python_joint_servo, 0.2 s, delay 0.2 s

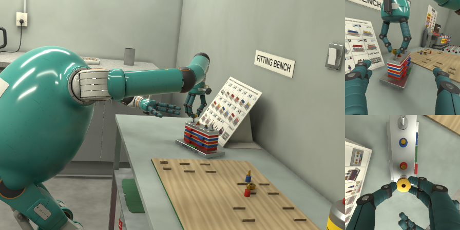R joints 118 39 -68 60 90 -99 -139, 631 -82 147, 0 0 -100, -99 -11 0, 21, tips 0 -19 145, 12 20 146, -12 19 146. L joints 73 65 -59 111 15 4 144, 555 10 129, 42 -90 -9, -91 -42 0, 126, tips 0 75 145, 12 -74 147, -12 -74 147. Torso joints 367. Base. Camera -487 -1551 583, 55 80 -24, 84 -54 11
right.servo_j([2.053, 0.678, -1.183, 1.049, 1.570, -1.724, -2.425])
right.gripper.move(0.021)
right.move_thumb(0.000, -0.019, 0.145)
right.move_index(0.012, 0.020, 0.146)
right.move_middle(-0.012, 0.019, 0.146)
left.servo_j([1.271, 1.134, -1.027, 1.941, 0.263, 0.070, 2.514])
left.gripper.move(0.126)
left.move_thumb(0.000, 0.075, 0.145)
left.move_index(0.012, -0.074, 0.147)
left.move_middle(-0.012, -0.074, 0.147)
torso.move(0.367)
base.move(0.000, 0.000, 0.000)

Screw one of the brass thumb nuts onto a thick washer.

right.servo_j([2.048, 0.682, -1.183, 1.056, 1.567, -1.721, -2.423])
right.gripper.move(0.006)
right.move_thumb(0.000, -0.010, 0.142)
right.move_index(0.012, 0.014, 0.144)
right.move_middle(-0.012, 0.011, 0.145)
